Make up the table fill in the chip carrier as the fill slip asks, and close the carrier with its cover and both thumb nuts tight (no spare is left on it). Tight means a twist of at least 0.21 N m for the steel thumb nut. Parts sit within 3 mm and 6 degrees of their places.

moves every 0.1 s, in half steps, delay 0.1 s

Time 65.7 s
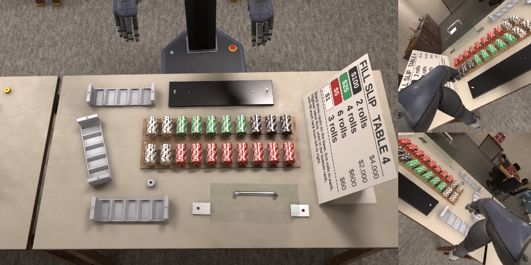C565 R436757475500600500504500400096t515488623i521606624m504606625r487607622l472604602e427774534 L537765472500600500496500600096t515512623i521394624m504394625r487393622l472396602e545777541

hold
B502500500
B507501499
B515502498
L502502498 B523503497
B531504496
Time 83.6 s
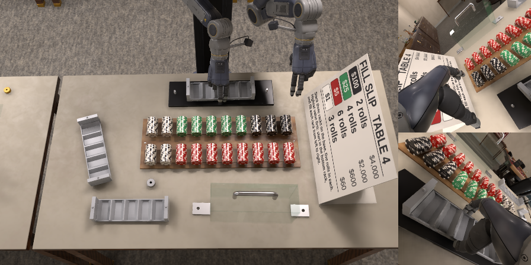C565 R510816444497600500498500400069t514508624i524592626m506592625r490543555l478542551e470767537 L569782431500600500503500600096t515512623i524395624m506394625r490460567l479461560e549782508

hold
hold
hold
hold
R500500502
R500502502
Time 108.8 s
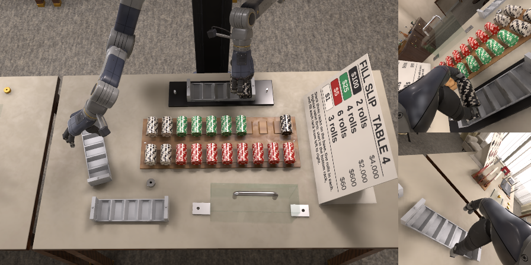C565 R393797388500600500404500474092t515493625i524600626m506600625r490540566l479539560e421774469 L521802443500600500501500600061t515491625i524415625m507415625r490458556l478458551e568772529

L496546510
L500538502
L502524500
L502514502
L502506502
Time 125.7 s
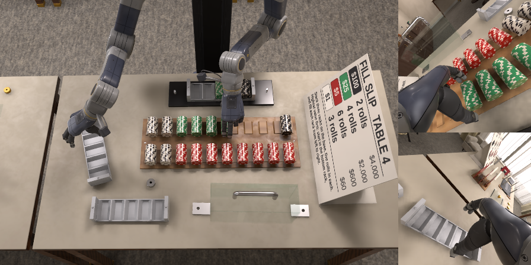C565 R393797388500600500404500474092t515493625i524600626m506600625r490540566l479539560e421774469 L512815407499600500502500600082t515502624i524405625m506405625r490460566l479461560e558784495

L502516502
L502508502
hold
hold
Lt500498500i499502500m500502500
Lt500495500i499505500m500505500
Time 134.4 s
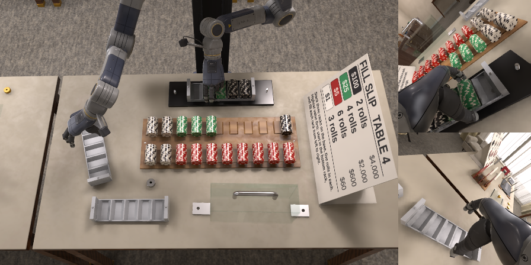C565 R393797388500600500404500474092t515493625i524600626m506600625r490540566l479539560e421774469 L498813444500600500502500600082t515501625i524405625m507405625r490460565l479461559e566782506

L502468502r500500501
L502458498
L502448490
L501456470
L503478444
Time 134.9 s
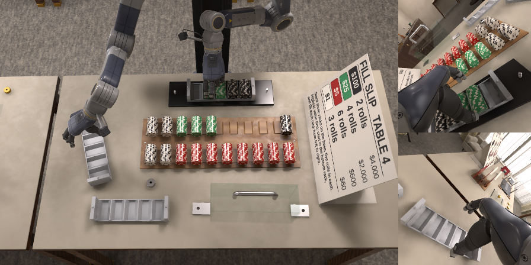C565 R393797388500600500404500474092t515493625i524600626m506600625r490540566l479539560e421774469 L497802441500600500502500600082t515501625i524405625m507405625r490460566l479461559e563783499

L506494426
L506500422
L506502424
L506502426
L504508426498500502500
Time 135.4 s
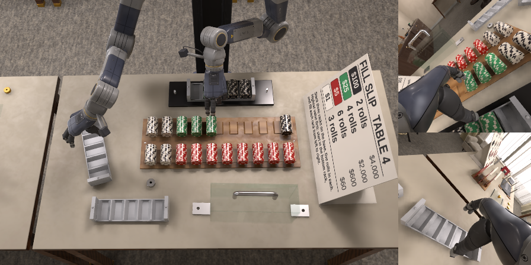C565 R393797388500600500404500474092t515493625i524600626m506600625r490540566l479539560e421774469 L498802419500600500502500600082t515501625i524405625m507405625r490460566l479461559e557784488

L504518430
L505532446
L503544472
L504548492
L502542500
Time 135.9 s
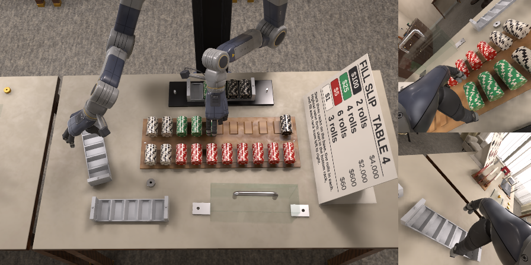C565 R393797388500600500404500474092t515493625i524600626m506600625r490540566l479539560e421774469 L499812407500600500502500600082t515501625i524405625m507405625r490460566l479461559e556784484

L502530502
L502518502
L502508502
L502502502
hold
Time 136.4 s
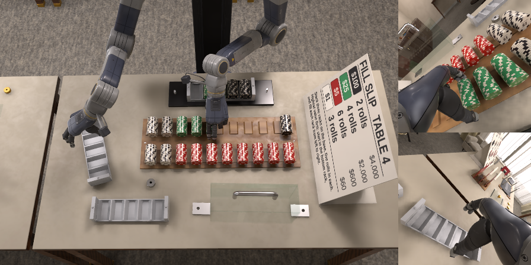C565 R393797388500600500404500474092t515493625i524600626m506600625r490540566l479539560e421774469 L499817407500600500502500600082t515501625i524405625m507405625r490460566l479461559e556784486

hold
Lt500496500i500505500m500505500
hold
Lm500505500
Lt499497500i500505500m500505500
Lt499497500i500505500m500505500
Lt500497500m500505500
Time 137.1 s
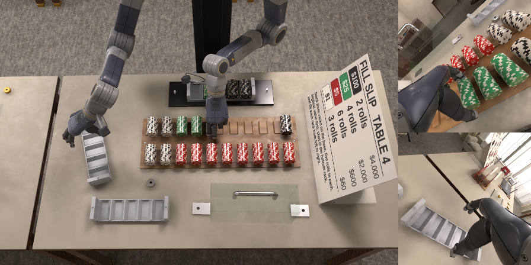C565 R393797388500600500404500474092t515493625i524600626m506600625r490540566l479539560e421774469 L499817407500600500502500600070t515497625i524411625m507411625r490460566l479461559e556784486

Lt500497500i500505500m500499500
Lt500497500i500505500m500498500
Lt500497500i499500500
Lt500501500i499500500m500501500
Lt500492500i499504500m500505500r500499499l500500499
Lt501483499i500510500m500510499r500500497l500500498
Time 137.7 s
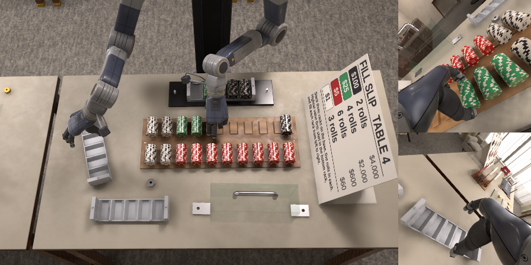C565 R393797388500600500404500474092t515493625i524600626m506600625r490540566l479539560e421774469 L499817407500600500502500600065t515493625i523414625m507413625r490460566l479461559e556784486

Lt501477498i500513499m500511498l501500497
Lr500500497
Lt501476497i499514499m499511498r500500497l501499497
Lr500500497
Lt502476497r500500497l500500498
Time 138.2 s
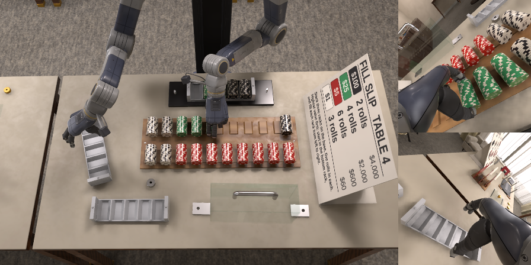C565 R393797388500600500404500474092t515493625i524600626m506600625r490540566l479539560e421774469 L499817407500600500502500600061t515491625i524416625m506416625r490460561l479460555e556784486

Lr500500497l500500498
hold
L502494502r500499497l500499498
L502486502
L500474502
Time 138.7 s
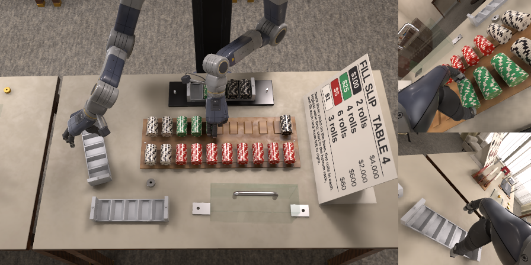C565 R393797388500600500404500474092t515493625i524600626m506600625r490540566l479539560e421774469 L499816407500600500502500600061t515491625i524416626m506416625r490459557l479460552e556784486

L500462502
L500448504r499499499l500499499
L500436506
L495440522
L485456548r500498499
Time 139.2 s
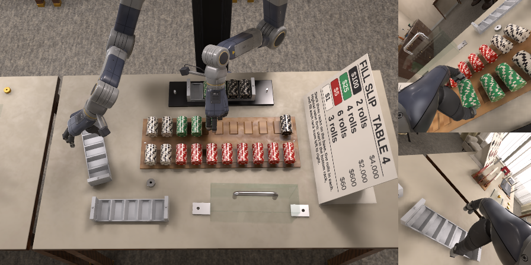C565 R393797388500600500404500474092t515493625i524600626m506600625r490540566l479539560e421774469 L498802409500600500502500600061t515491625i524416626m506416625r490458556l478459551e555784481

L478472569
L474486581
L472496583
L474498583
L474500581
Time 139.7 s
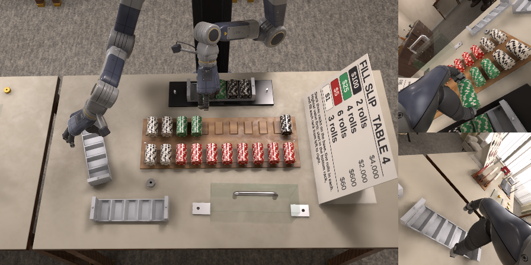C565 R393797388500600500404500474092t515493625i524600626m506600625r490540566l479539560e421774469 L491799430500600499502501600061t515491625i524416626m506416625r490457556l478459551e556784485

L474502579
L478516565
L487538540
L494548520
L500542508
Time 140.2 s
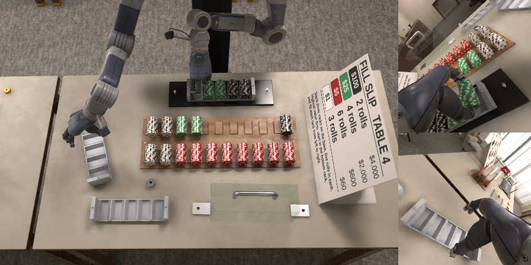C565 R393797388500600500404500474092t515493625i524600626m506600625r490540566l479539560e421774469 L486806444500600500502500600061t515491625i524416626m506416625r490457556l478459551e558784489

L502530504
L502518502
L502510500
hold
hold
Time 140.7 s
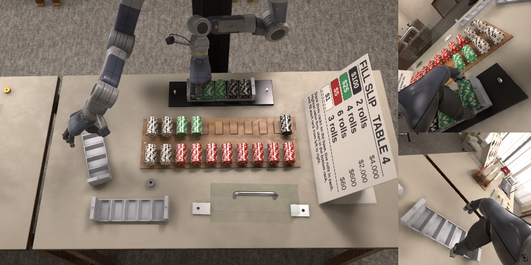C565 R393797388500600500404500474092t515493625i524600626m506600625r490540566l479539560e421774469 L486811444500600500502500600061t515491625i524416626m506416625r490457556l478459551e559784491

hold
L502498502
L502502504
L502504504
L500504502
L500502502
L502502502
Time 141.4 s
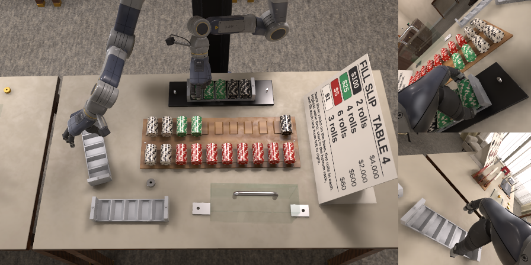C565 R393797388500600500404500474092t515493625i524600626m506600625r490540566l479539560e421774469 L486812444500600500502500600061t515491625i524416626m506416625r490457556l478459551e559784492

L502504502
L502504502
L502504502
L502504502
L502504502
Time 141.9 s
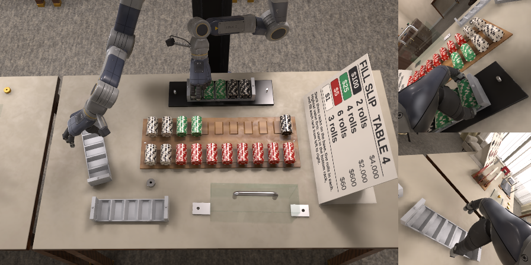C565 R393797388500600500404500474092t515493625i524600626m506600625r490540566l479539560e421774469 L486814444500600500502500600061t515491625i524416626m506416625r490457556l478459551e560784492

L502504502
L502504502
L502504502
L502498502
hold
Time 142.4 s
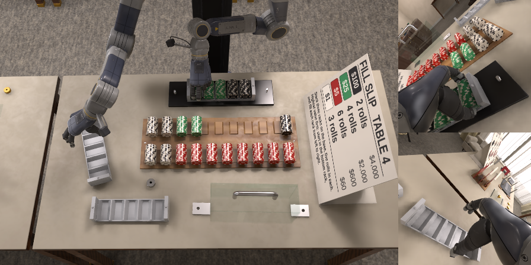C565 R393797388500600500404500474092t515493625i524600626m506600625r490540566l479539560e421774469 L486814444500600500502500600061t515491625i524416626m506416625r490457556l478459551e560784492

hold
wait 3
L502500502t501485499i499509499m501507499
Lt500496500i500502500m500502500
Lt500501500i500499500m500499500
Lt500502500i500497500m499497500
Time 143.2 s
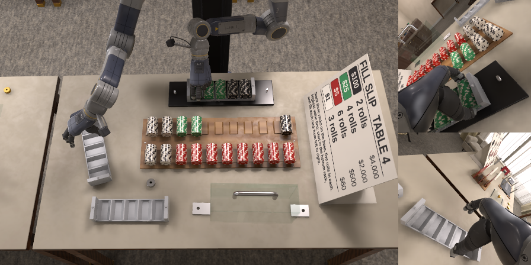C565 R393797388500600500404500474092t515493625i524600626m506600625r490540566l479539560e421774469 L486814444500600500502500600064t515493625i524415625m506414625r490457556l478459551e560784493

Lt500503500i500496500m500496500
Lt500505500i500494500m500494500r500501501l500500501
Lt500508500i500492500m500492500r500502504l500501503
Lt500506500r500501503
Lr500501506l501502506
Ll500500504
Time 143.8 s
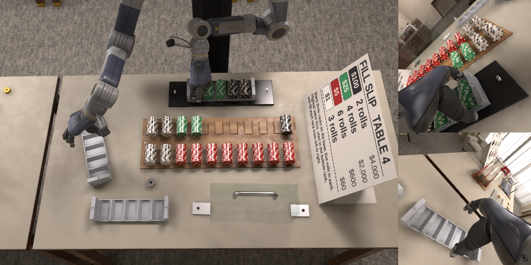C565 R393797388500600500404500474092t515493625i524600626m506600625r490540566l479539560e421774469 L486815444500600500502500600081t515501625i524406626m506405625r490458559l478460554e560784493

Lr500500502l500500503
Lr500500502l500500502
Lr500500502
hold
Lr500500502l500500501
L502496502
R502500502t500506501i500497500m500497500r500500499l500500499 L502490502r500501501
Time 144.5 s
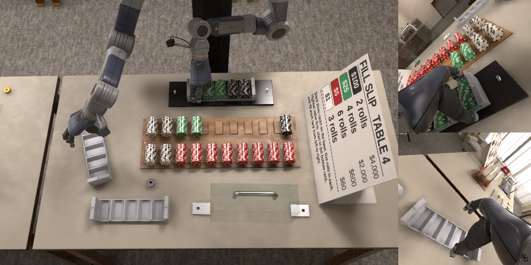C565 R393797388500600500404500474092t515493625i524600626m506600625r490540566l479539560e421774469 L486814444500600500502500600082t515502625i524405625m506405625r490459565l478461559e560784493

R502502502t500501500i500499500m500499500r499500500l501500500 L502482502
R502504502t500506501i500497500m500496500r500500499l500500499 L502470502
R502508502t500498499i500501500m500501500r500500501l500500501 L502460502
R502510502 L502450502
R502512502 L508446496
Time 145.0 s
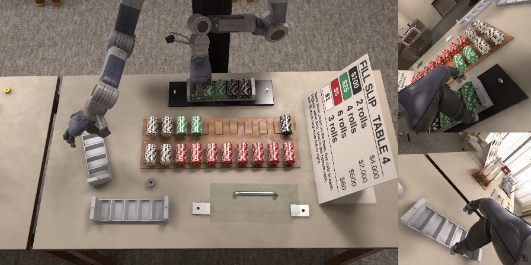C565 R393799388500600500404500474086t515497625i524598626m506598625r490540566l479539559e422774469 L486807444500600500502500600082t515502625i524405625m506405625r490460566l478460559e558784489

R502514502 L526450483
R502514502t500499500r500500499 L543458471
R502514502 L555470463
R502514502 L561480458
R502516502 L563484458
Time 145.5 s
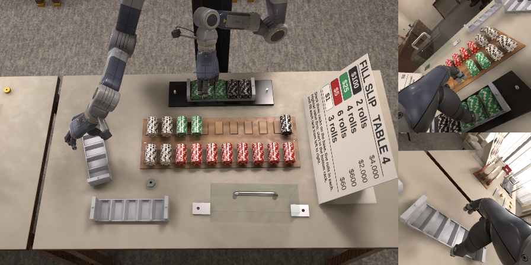C565 R393803388500600500404500473090t515494624i524599626m506599625r490540566l479539560e423775471 L496796437500600500502500600082t515502625i524405625m506405625r490460566l478460559e559784492

R500516502 L561484458
R500514502 L561484456
R500514504 L563486458
R502516504 L567488468
R502516502 L571486478
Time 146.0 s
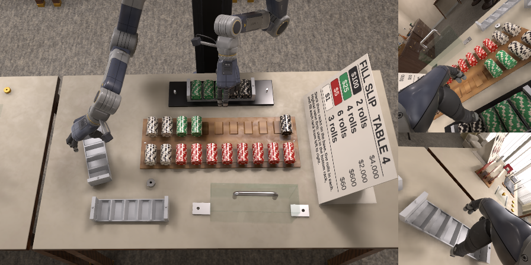C565 R393808388500600500404500474090t515494624i524599626m506599625r490540566l479539560e424776472 L512792425500600500502500600082t515502625i524405625m506405625r490460566l478460559e559784498

R502514502 L574484490
R502514502 L576486500
R502514502 L576486506
R502514502 L576486510
R502516502 L576488512
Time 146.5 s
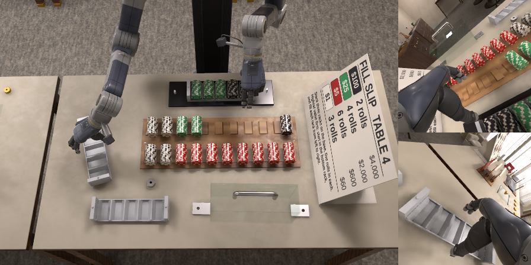C565 R393812388500600500404500474090t515494624i524599626m506599625r490540566l479539560e425777473 L533788423499600500502500600082t515502625i524405625m506405625r490460566l478460559e558782508

R500516502 L576488512
R500514502 L576486510
R500514502 L574488510
R502516502 L574488510
R502514502 L572488510
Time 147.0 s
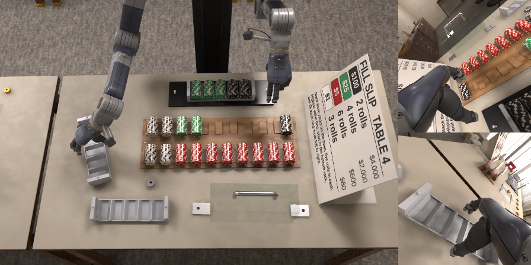C565 R393817388500600500404500473090t515494624i524599626m506599625r490540566l479539560e426777473 L553785425499600500502500600082t515502625i524405625m506405625r490460566l478460559e553781511

R500512502 L564488510
R500510502 L554490509
R500508502 L542494507
R500506502 L532496505
L520496504
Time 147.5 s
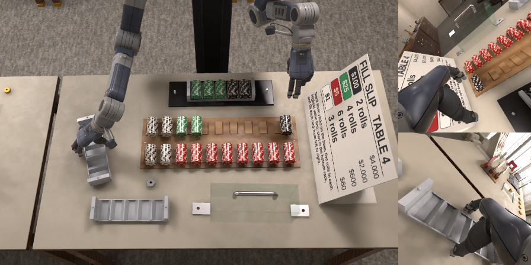C565 R393820388500600500404500474090t515494624i524599626m506599625r490540566l479539560e426778474 L568782427499600500502500600082t515502625i524405625m506405625r490460566l478460559e550783505

R502500502 L512498504
hold
hold
Rt500502500i500499500m500498500 L500498502
R500500502t500505500i500496500m500495500
hold
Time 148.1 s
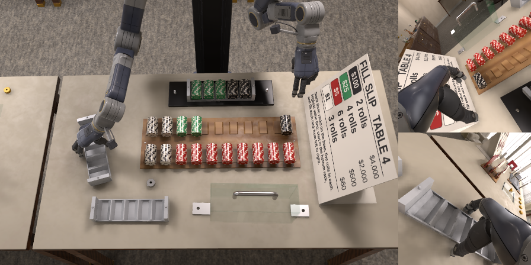C565 R393821388500600500404500473086t515496624i524598626m506597625r490540566l479539560e426778474 L570782428500600500502500600082t515502625i524405625m506405625r490460566l478460559e550783504

Rt500504500i500496500m500495500
Rt500505500i500496500m500495500
Rm500495500
Rt500505500i500496500m500495500
Rt500504500i500496500m500501500
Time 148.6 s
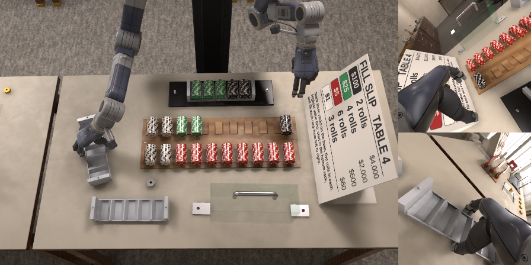C565 R393821388500600500404500474073t515503624i524591626m506592625r490540566l479539560e426778474 L570782427500600500502500600082t515502625i524405625m506405625r490460566l478460559e550783504

Rt500499500m500501500
Rt500508500i500498500m500496499l500500499
Rt501521499i499492500m500489499r500500497l500500497
Rt502533497i499486500m500484498l501500497
Rt502533496i499485500m500484498r500500497
Rt502534495i499483499m500482497r500500497l501501497
R500492500
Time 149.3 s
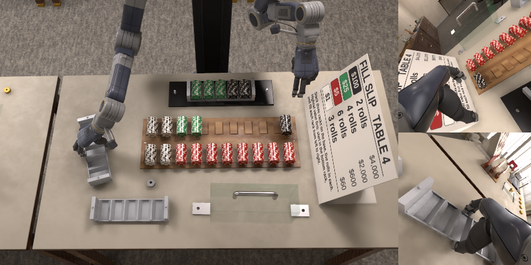C565 R393821388500600500404500474069t515506625i524590625m507590625r490540562l479539556e426778474 L570782427500600500502500600082t515502625i524405625m506405625r490460566l478460559e550783504

R500486500r500500497
R500474502500500500500i499483500m499482498r500500497l500500498
R502462502
R500448502r500501497l500500498e484492490
R500438502
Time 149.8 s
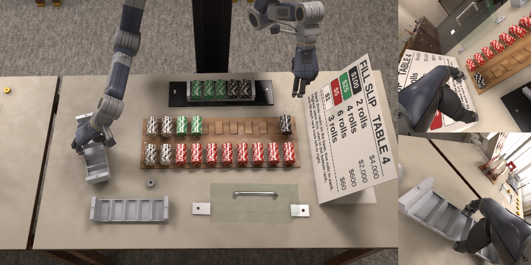C565 R393813388500600500404500474069t515506625i524590626m506590625r490540558l479540553e425777473 L570782427500600500502500600082t515502625i524405625m506405625r490460566l478460559e550783504

R504432504
R510428506500496500500r499501499l500501499
R526442515500490500500 L502500502
R547462529500482500500
R561480537502476500500t501533495r500502499l500501499
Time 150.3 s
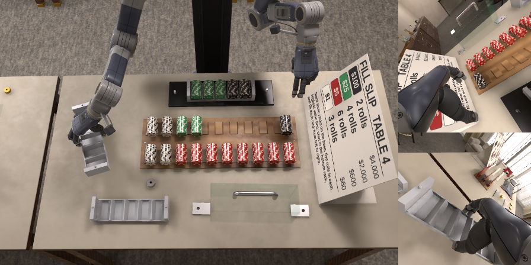C565 R399798391500600500406500466069t515506625i524590626m506590625r490542557l478541552e424777473 L570782427500600500502500600082t515502625i524405625m506405625r490460566l478460559e550783504

R565486538500476500500
R565490540500476500500
R565494540500474500500
R565494540500474500500
R565494540502474500500
